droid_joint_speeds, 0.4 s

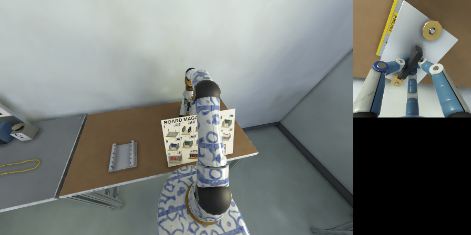R joints 12 50 2 64 -1 67 -77, 643 -111 973, 0 1 -100, 39 92 1, 2, tips 0 -15 147, 5 4 146, -4 3 147. Torso joints 574. Base. Camera 20 132 1596, 64 -16 -75, -24 -97 0

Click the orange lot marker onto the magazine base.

[0.00, 0.01, 0.00, 0.03, 0.00, -0.05, 0.00, 0.71, 0.000, 0.000, 0.000, 0.000, 0.000, 0.000, 0.000, 0.000, 0.000, 0.000, 0.000, 0.000, 0.000]
